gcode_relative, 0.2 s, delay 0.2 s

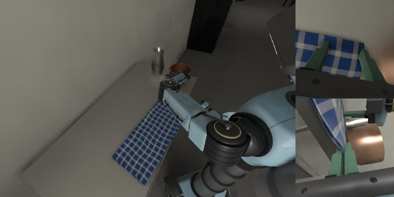R 470 -19 1, 91 41 0, 0 0 100, 3. L 601 114 19, 37 30 -88, 63 -78 0, 57. Camera -74 482 743, 65 -20 -73, -30 -96 -1

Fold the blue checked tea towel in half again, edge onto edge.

T1 G91 G1 X0.0 Y0.0 Z0.0 A0.0 B0.0 C0.0 S0.0
T2 G91 G1 X-0.4 Y0.4 Z-1.6 A0.0 B0.0 C0.0 S54.0
